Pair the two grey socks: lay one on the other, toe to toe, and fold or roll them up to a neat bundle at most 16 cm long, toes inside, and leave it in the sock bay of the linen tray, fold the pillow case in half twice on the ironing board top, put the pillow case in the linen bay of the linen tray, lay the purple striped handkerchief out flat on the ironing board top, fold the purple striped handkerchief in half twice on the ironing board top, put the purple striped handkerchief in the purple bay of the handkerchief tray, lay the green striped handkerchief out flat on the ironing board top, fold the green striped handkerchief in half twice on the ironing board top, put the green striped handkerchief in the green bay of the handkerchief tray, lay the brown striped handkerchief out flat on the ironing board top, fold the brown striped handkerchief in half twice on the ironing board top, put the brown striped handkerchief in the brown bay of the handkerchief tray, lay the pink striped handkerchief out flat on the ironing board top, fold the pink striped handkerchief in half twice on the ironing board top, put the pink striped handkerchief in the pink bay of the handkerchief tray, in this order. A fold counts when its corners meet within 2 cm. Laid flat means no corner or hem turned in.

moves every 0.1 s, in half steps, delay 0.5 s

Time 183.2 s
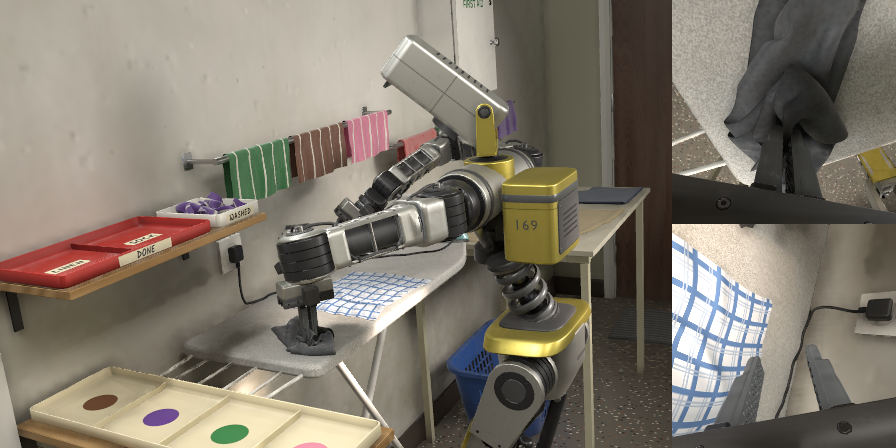C514 R481628705426567490434426491040e572576760 L471653628500600500592500538005e478587557

L500498500
hold
hold
hold
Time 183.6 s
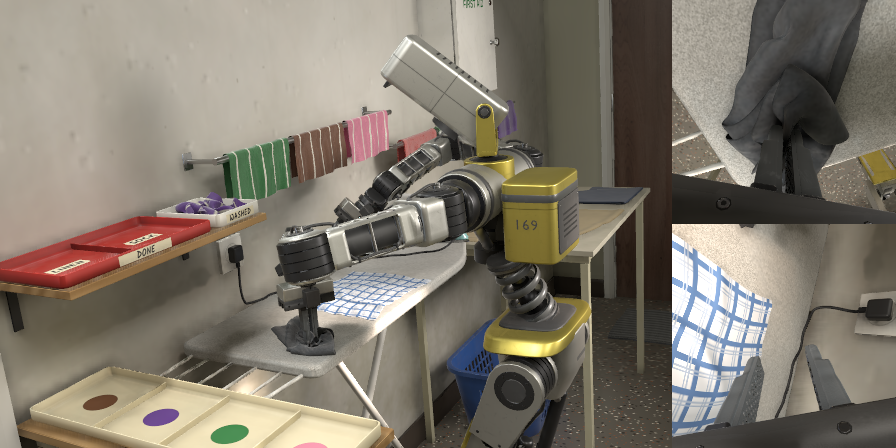C514 R481628705426567490434426491040e572576760 L471654628500600500592500538005e478587557

hold
hold
hold
hold
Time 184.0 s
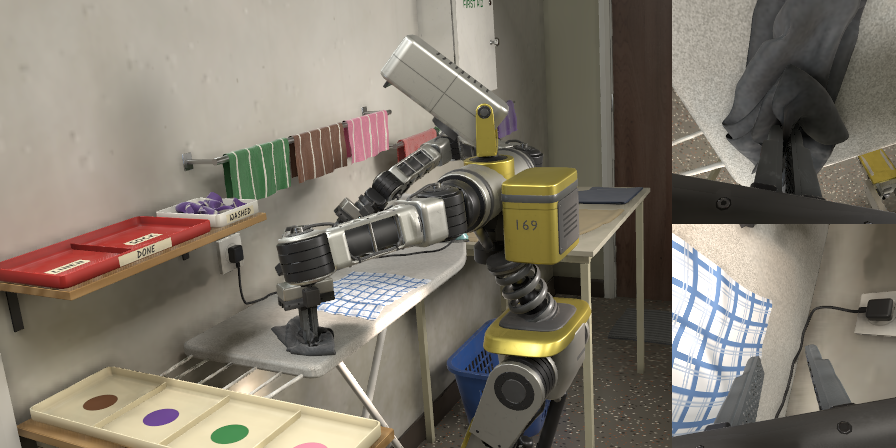C514 R481628705426567490434426491040e572576760 L471653628500600500592500538005e478587557

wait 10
L500504500
L502504500
L507502496
L511502493
L513504493
L513504493
L513502493
L513502493
L513504493
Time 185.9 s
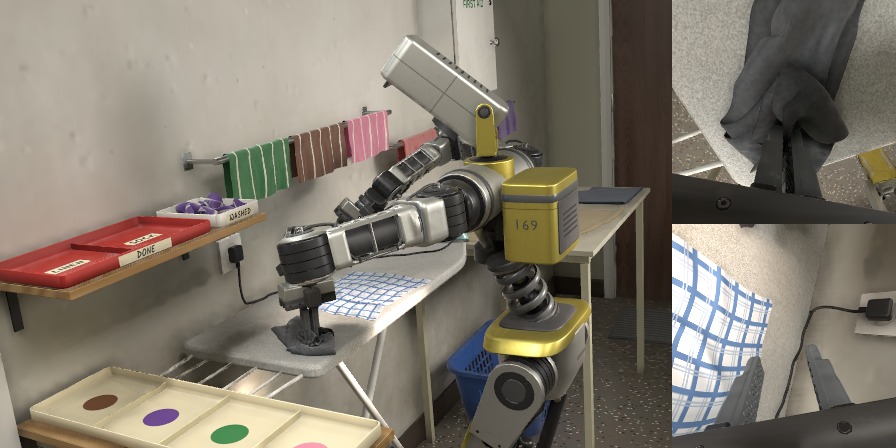C514 R481628705426567490434426491040e572576760 L472653628500600500592500538005e478587556

L513504493
hold
hold
hold
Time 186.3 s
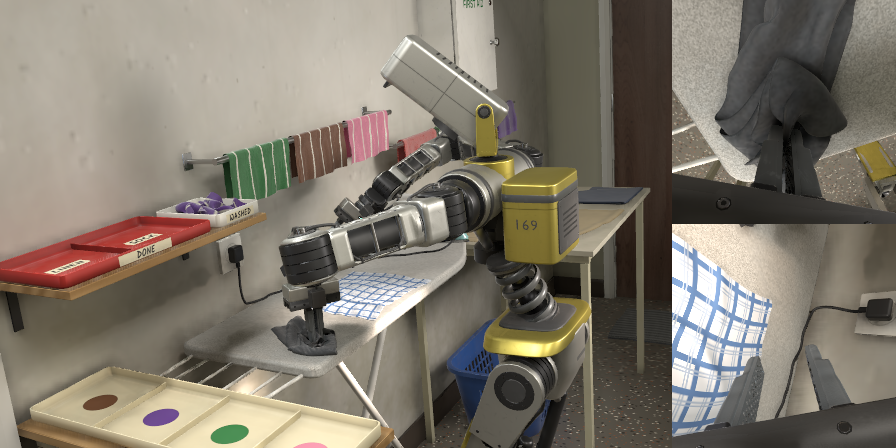C514 R481628705426567490434426491040e572576760 L474654626499600500592500538005e479587555

hold
hold
hold
hold
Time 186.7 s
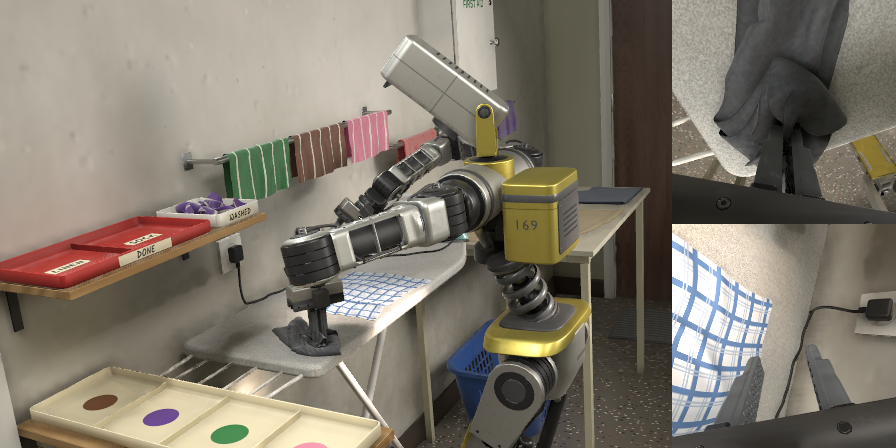C514 R481628705426567490434426491040e572576760 L475654626499600500592500538005e480587554

hold
L503502497
L507504494
L511504493
L512502491
L512502491
L512504491
L512504491
L514502491
L514502489
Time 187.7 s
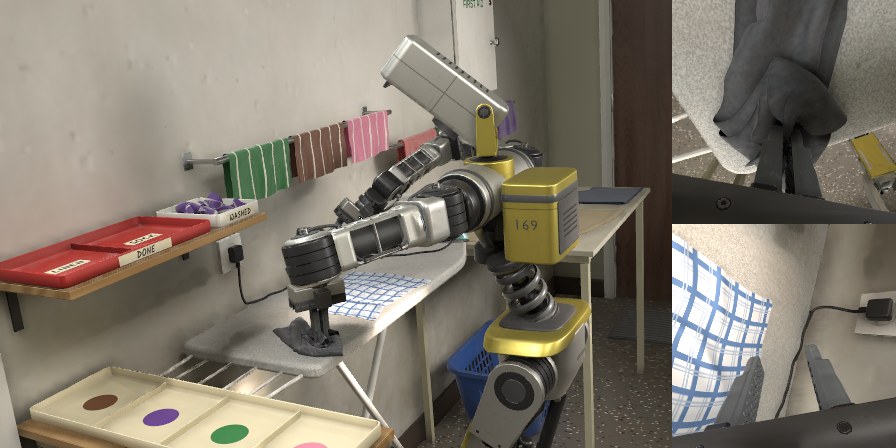C514 R481628705426567490434426491040e572576760 L477654625499600500592500538005e481587553

L512504489
L510504492
hold
hold
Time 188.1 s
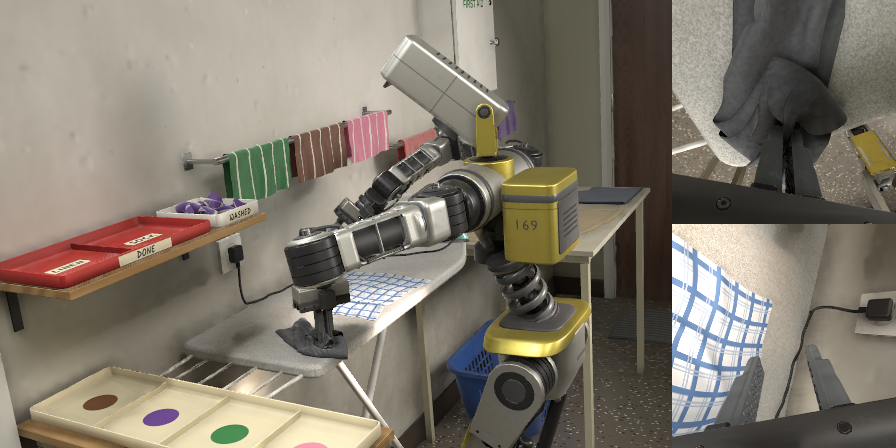C514 R481628705426567490434426491040e572576760 L479654623499600500592500538005e482587552

hold
L502496500500500498514
L500488500500500498531
R503500493500496500500 L496482501
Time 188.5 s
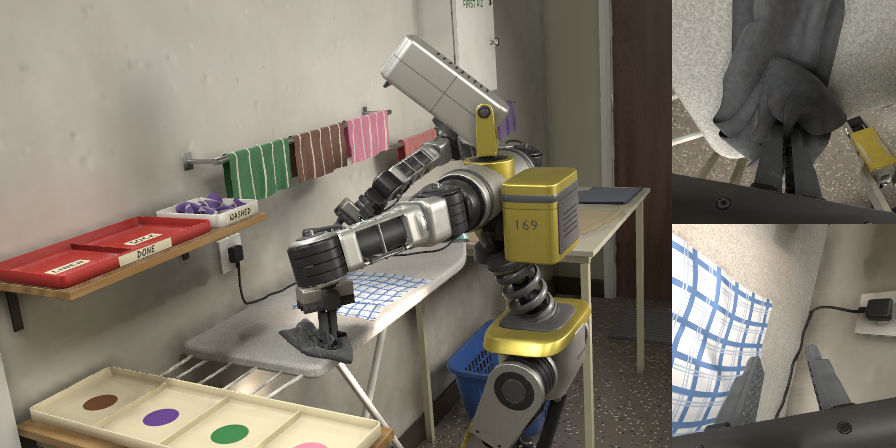C514 R481628705426567490434426491040e572576760 L481654622499600500592500538005e483587550

R509498484500490500503 L496476501
R519496465500486502500 L497458497
R527496447498484502500 L498440492500500500504
R531500436498484502500 L496440493
R528504432500484502500 L495452495
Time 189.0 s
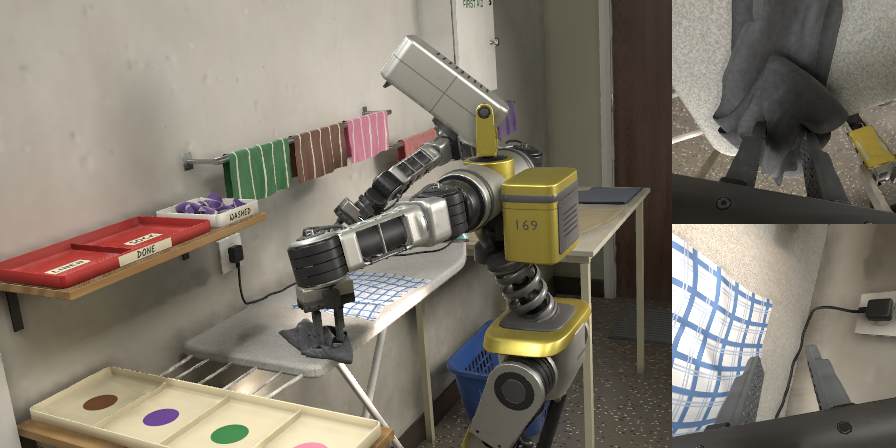C514 R481628705426567490434426491040e572576760 L481652622500600500592500538036e483587550

R523504431500482502500e471500488 L492464494502502500500
R521502432498484500503 L491474488504506501503e518494482
R521504428498484500500 L486482483507508503500
R522508425500484500500 L481484480507508503500
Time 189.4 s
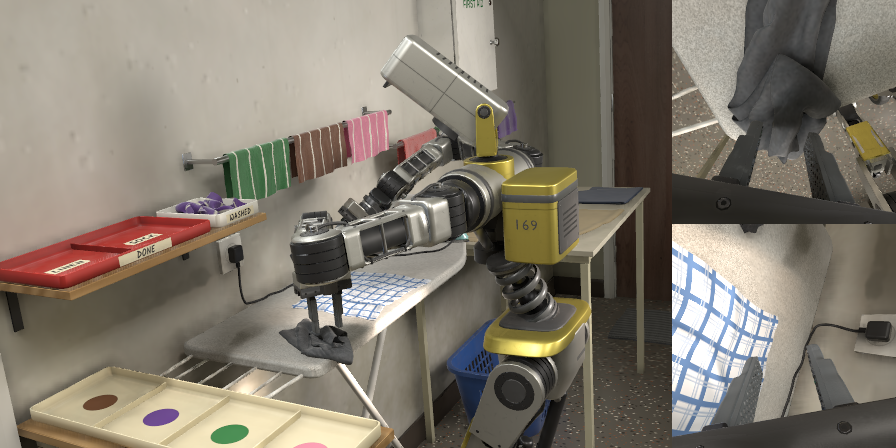C514 R486627696427566482436425484043e571577760 L480642621500600501592500538040e485584548

R519504430500484502500 L476484477507506503500
R518506432498484502500e462508476 L473488473507506503504
R515510431498484502500 L469490472509508502500
R513514429500484500503 L467490471509508502500
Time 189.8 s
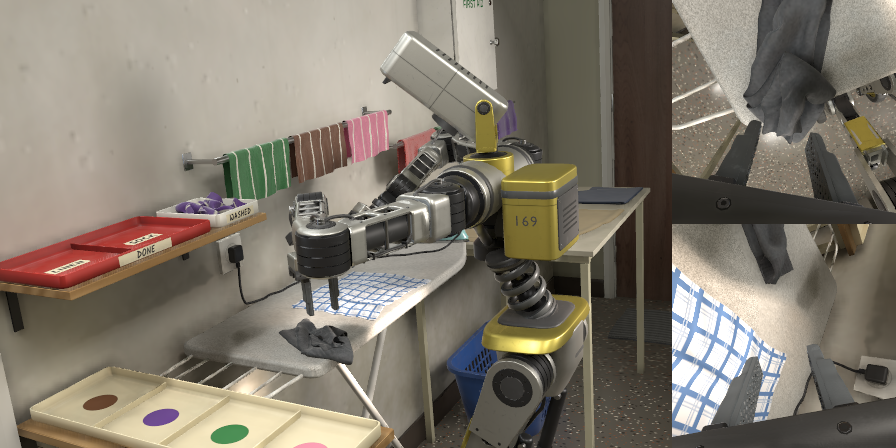C514 R491628681429565473439424477046e564578757 L479634618500600503594499535043e488583545

R511514430498484500500 L468490468507508503500
R511514430498484502500 L470492466507508503504
R508516428498484502500 L472490465507508503500
R502518428500486500500e456514450 L474488465506506501500
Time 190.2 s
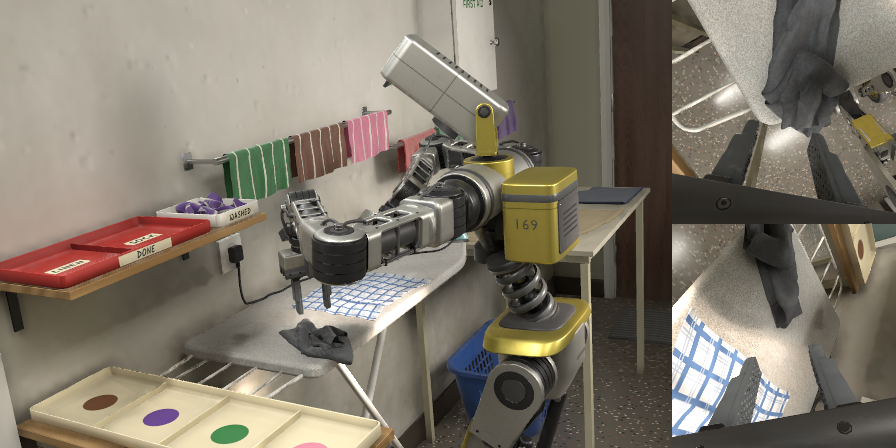C514 R496629665432564464444423470046e555581751 L473631613498600509595499530047e495583539

R500522428500488500500 L476488464504506501500e522506487
R499526431498488502500 L475488463502506502505
R495530433498490502500 L476488464502506502500
R492530436498490500500 L478488464502506500503
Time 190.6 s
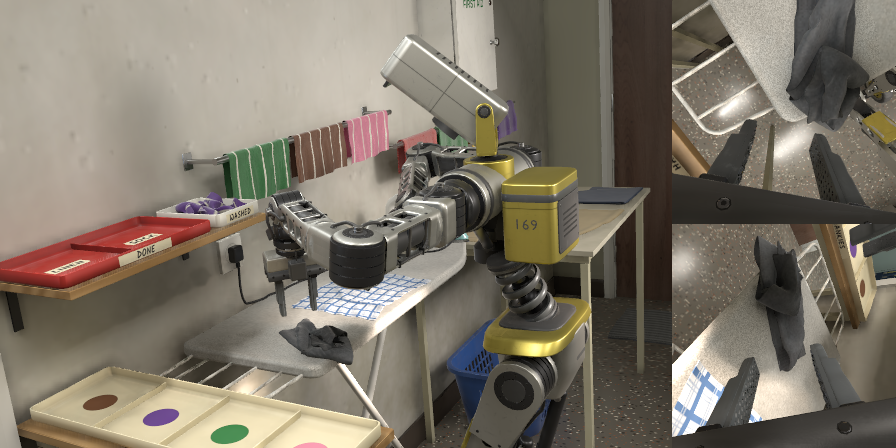C514 R498632649437563455448423463049e545586742 L466629606497599515597499524051e502584534

R493536440498490500500e476524450 L480490464502506500500
R494538446500490500500 L481488463502506502500
R493528459500492500500 L485490471
R494518473 L487494480500502500500
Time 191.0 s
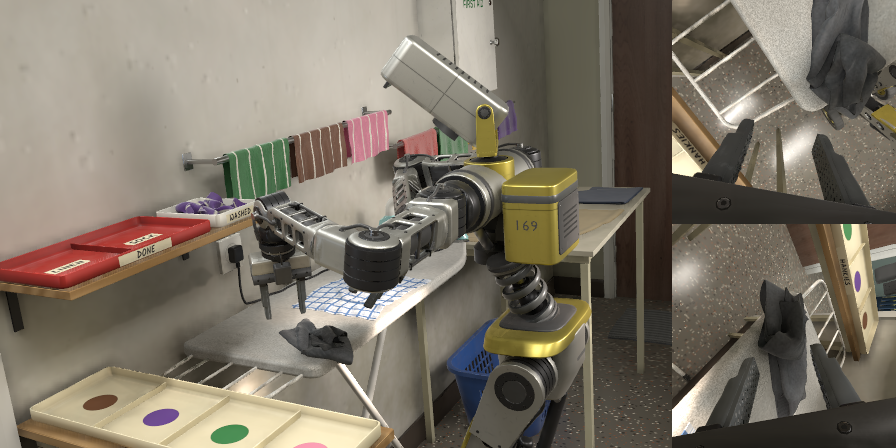C514 R498638633441562449453422459049e537592730 L460626598497598518598499519056e506585532

R495510487498498500500 L492498492500502500500
L497500497500502500504
hold
L502502500500498500497
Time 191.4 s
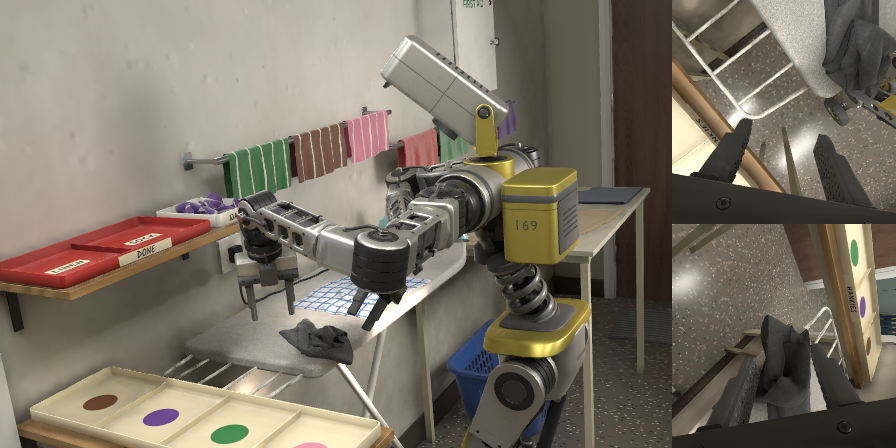C514 R496646620445562445456422456049e532596720 L456623590498598520599499515059e509584530

hold
L500500500
hold
hold
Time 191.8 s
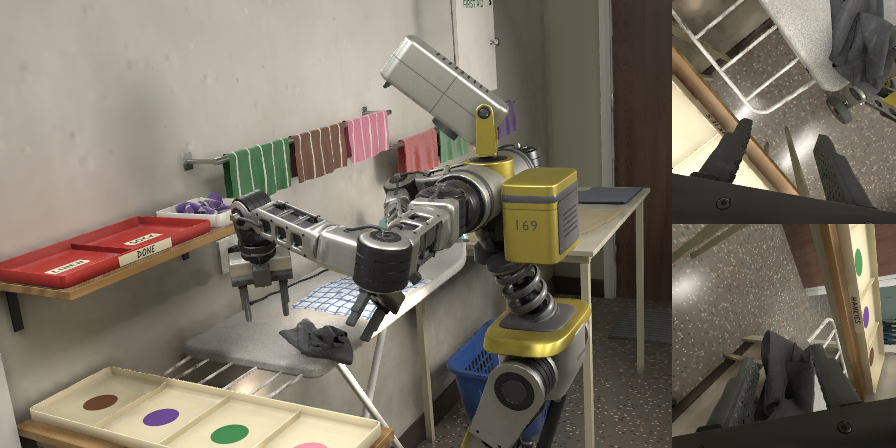C514 R495647618445562444457421456049e532598719 L455623588498598521599499513063e509584530

R500500500500500500506
R500504502
R500508502502500500500
R502510500502500500497
R502512500
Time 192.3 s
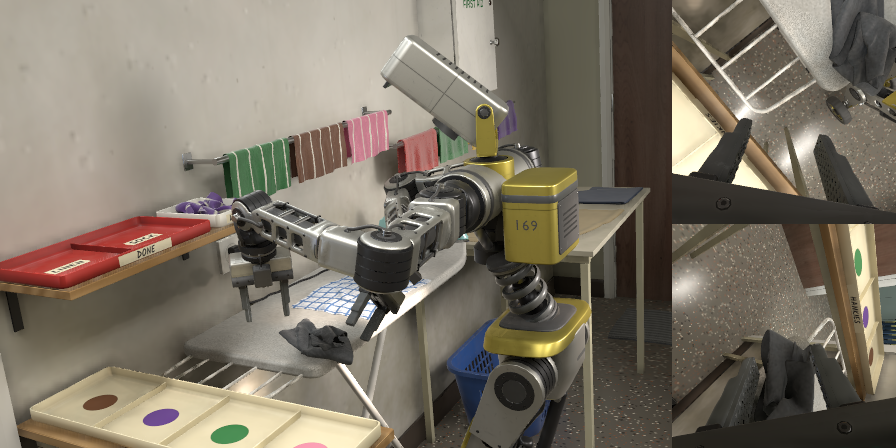C514 R495647618445562443457421456049e532598719 L455623588498598521599499514060e509584530

R500512502
R498512502502500500504
R500512500
R502512500
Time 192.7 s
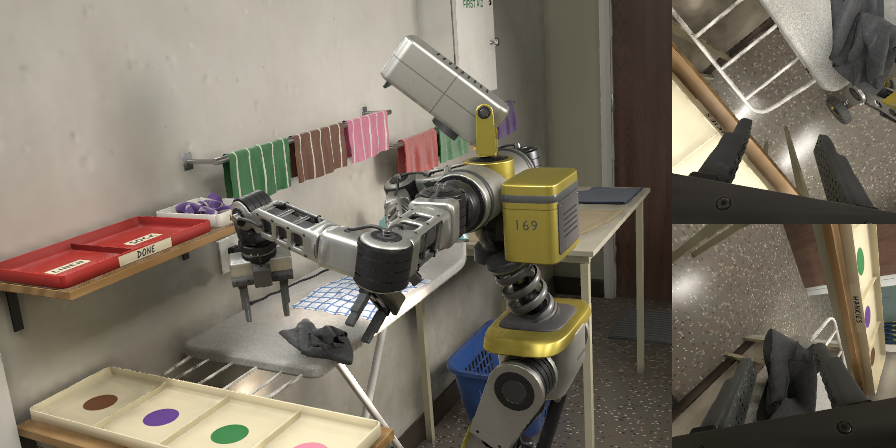C514 R495649618445562444457422456054e532598719 L455623588498598521599499514060e509584530

R500512502
R498510500502500498504
R497508497
R494508493 L500500500
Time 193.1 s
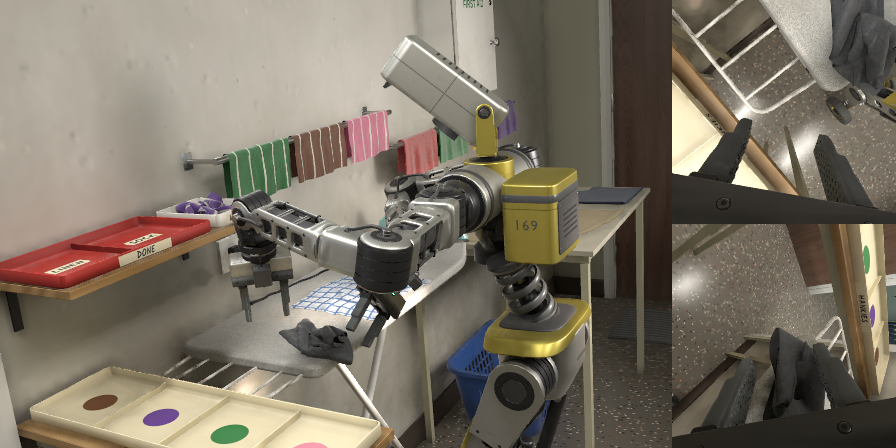C514 R495651618445563445456422455056e532600718 L455623588498598521599499514060e509584530

R494508493
R495506495502500500500
R495504495
R492502494
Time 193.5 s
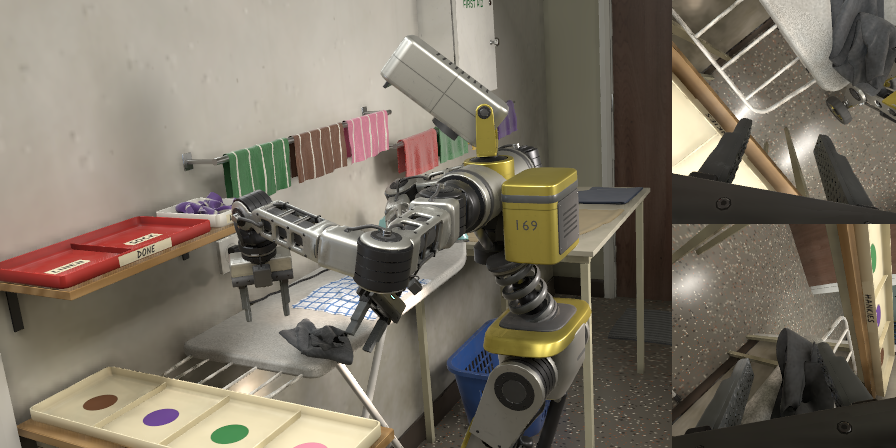C514 R495654618446564445456423454060e532601718 L455623588498598521599499514060e509584530

R492500492
R492500492
R492500494
R492500494
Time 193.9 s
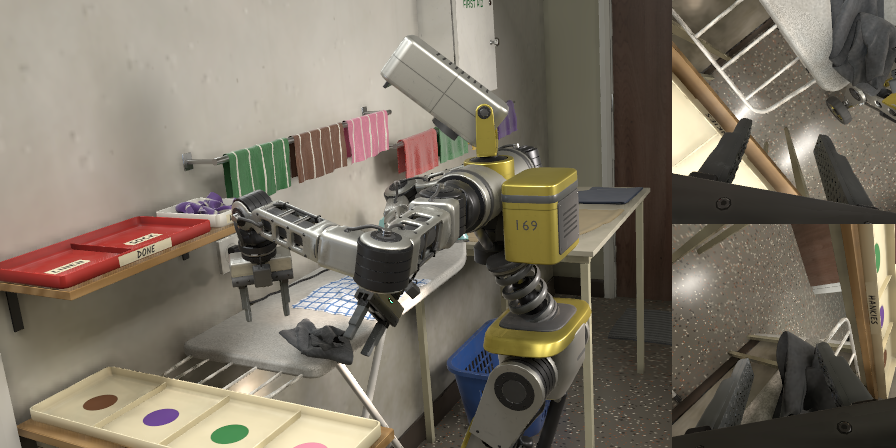C514 R494655617446564446456423454060e532601716 L455623588498598521599499514060e509584530

R492498492
R492498492
R492500492
R492500494
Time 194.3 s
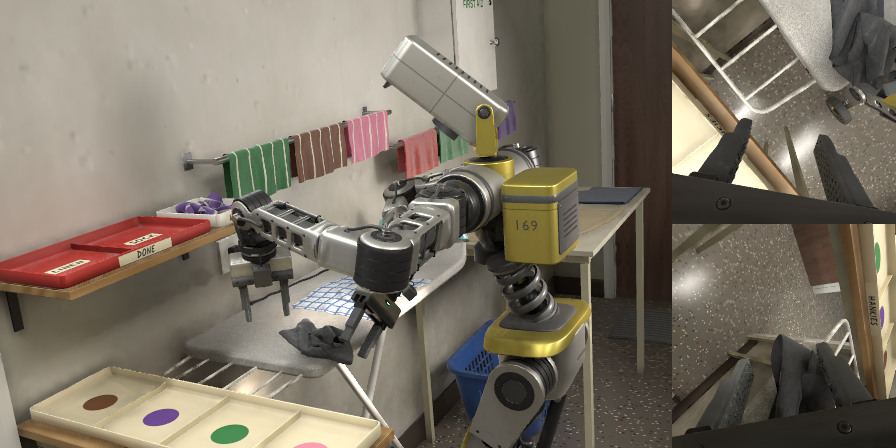C514 R492655615446564446455424454060e531601714 L455623588498598521599499514060e509584530

R494500493
R494500491
R492500492
R492502492
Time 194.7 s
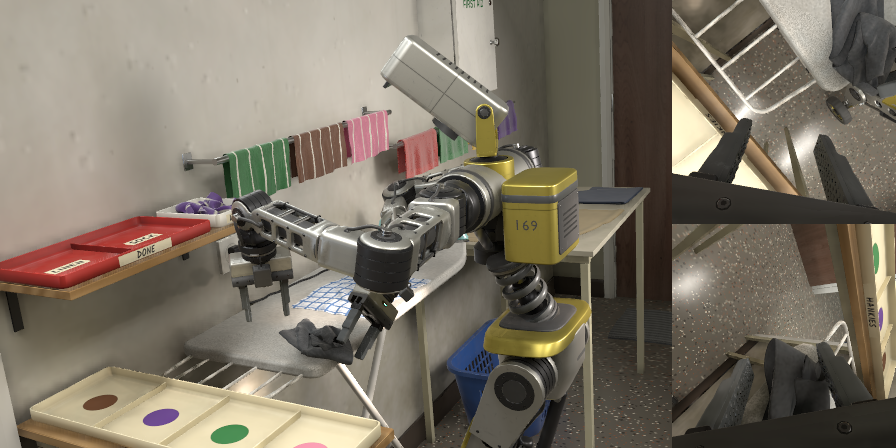C514 R490655613446564446456423453060e530601712 L455623588498598521599499514060e509584530

R492502492
hold
R500500498
hold
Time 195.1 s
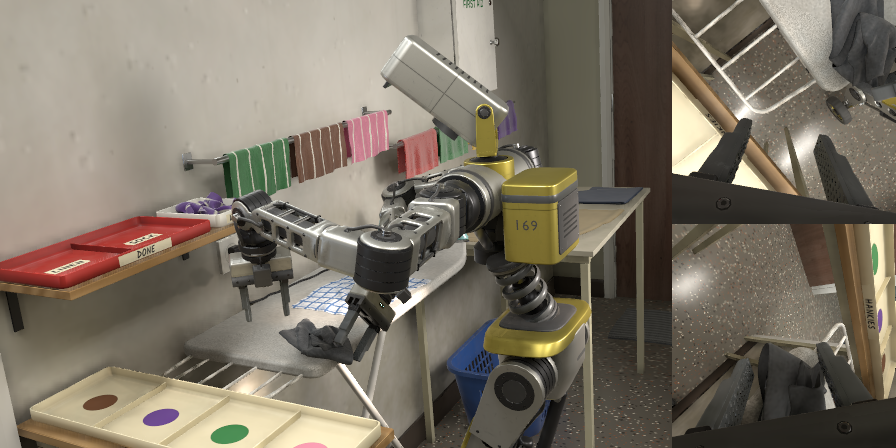C514 R489655611446564446455423454060e530601710 L455623588498598521599499514060e509584530

hold
hold
R500500500500500500460
R500500500500500500460
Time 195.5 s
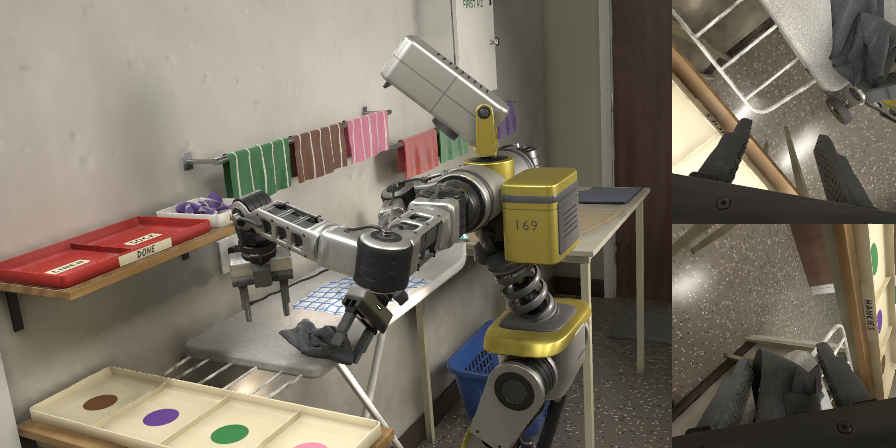C514 R488655610446564446455423454060e530601709 L455623588498598521599499514060e509584530

R500500500500500500460
R500500500500500500490
R500500500500500500495
R500500500500500500495
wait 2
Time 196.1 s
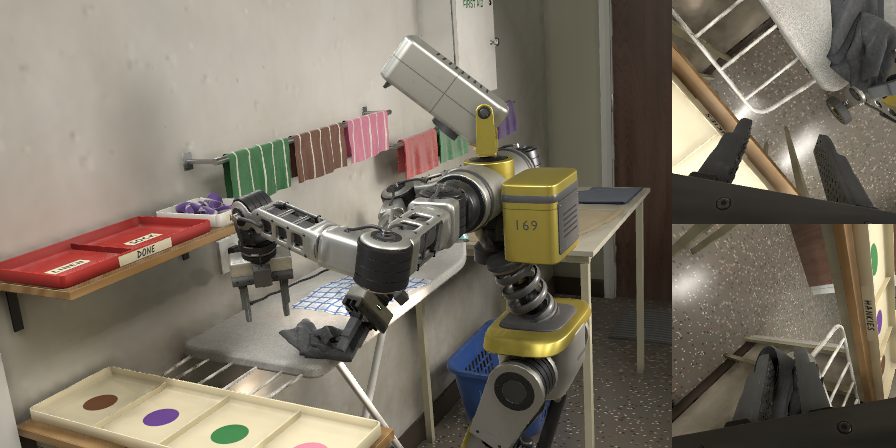C514 R488655610446564446455423454007e530601709 L455623588498598521599499514060e509584530

hold
hold
R500500500500500500490
hold
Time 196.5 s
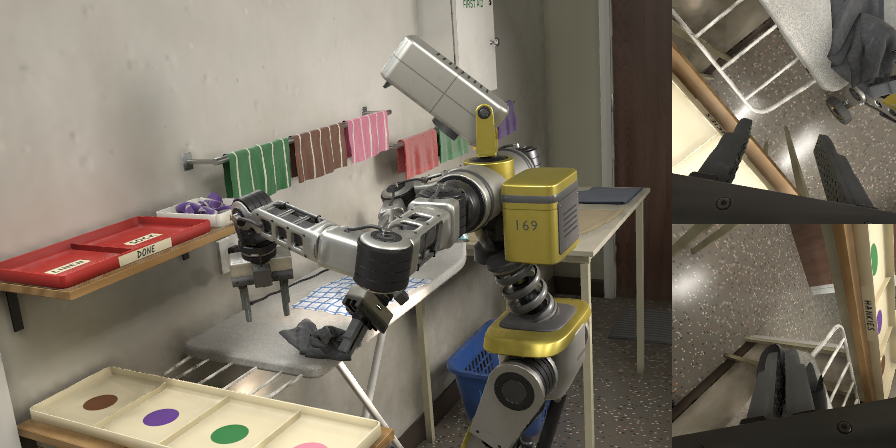C514 R488655610446564446455423454005e530601709 L455623588498598521599499514060e509584530

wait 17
R498494500495506497500
R498490500490512492500
R498484502485518489500e503508505
R497480503482520486500
R497478505482522486500
